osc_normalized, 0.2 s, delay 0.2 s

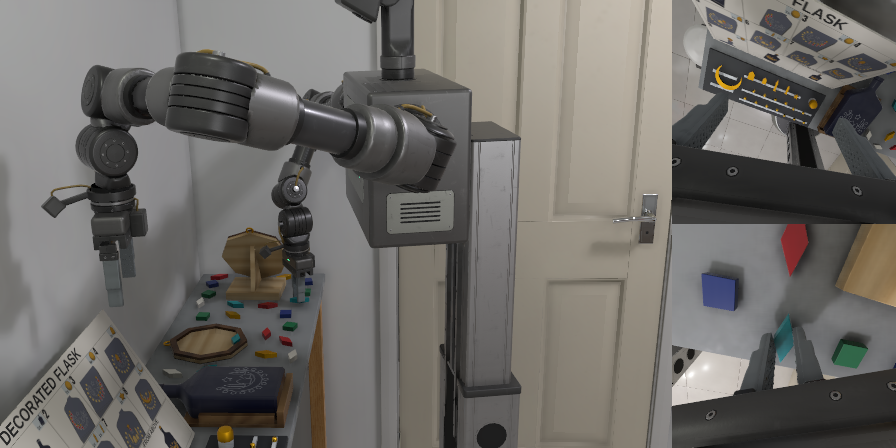R 231 -502 30, 0 0 -100, 30 -95 0, 20. L 532 291 395, 0 0 -100, 0 -100 0, 110. Base. Camera 309 1408 814, -9 -95 -29, -99 10 -3

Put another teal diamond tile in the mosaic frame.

[0.167, 0.106, 0.083, 0.001, -0.003, -0.013, 0.73, 0.000, 0.000, 0.000, 0.000, 0.000, 0.000, -1.00, 0.000, 0.000, 0.000]
